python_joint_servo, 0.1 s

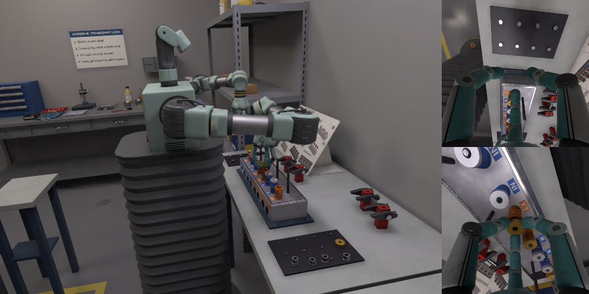R joints 84 19 -89 120 -132 112 124, 376 -28 152, 0 0 -100, -50 87 0, 22, tips 0 -18 146, 16 10 146, -17 10 146. L joints 91 73 -83 124 -126 119 47, 377 359 224, 0 0 -100, 82 57 0, 41, tips 0 28 146, 25 -14 146, -25 -14 147. Torso joints 456. Base. Camera 34 -1056 625, 15 93 -34, 98 -18 -6
right.servo_j([1.468, 0.336, -1.561, 2.092, -2.305, 1.949, 2.169])
right.gripper.move(0.022)
right.move_thumb(0.000, -0.018, 0.146)
right.move_index(0.016, 0.010, 0.146)
right.move_middle(-0.017, 0.010, 0.146)
left.servo_j([1.588, 1.266, -1.442, 2.168, -2.191, 2.075, 0.815])
left.gripper.move(0.041)
left.move_thumb(0.000, 0.028, 0.146)
left.move_index(0.025, -0.014, 0.146)
left.move_middle(-0.025, -0.014, 0.147)
torso.move(0.456)
base.move(0.000, 0.000, 0.000)

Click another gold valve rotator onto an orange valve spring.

right.servo_j([1.457, 0.335, -1.569, 2.088, -2.317, 1.941, 2.171])
right.gripper.move(0.007)
right.move_thumb(0.000, -0.008, 0.141)
right.move_index(0.003, 0.004, 0.139)
right.move_middle(-0.001, 0.001, 0.137)
left.move_thumb(0.000, 0.027, 0.146)
left.move_index(0.024, -0.014, 0.146)
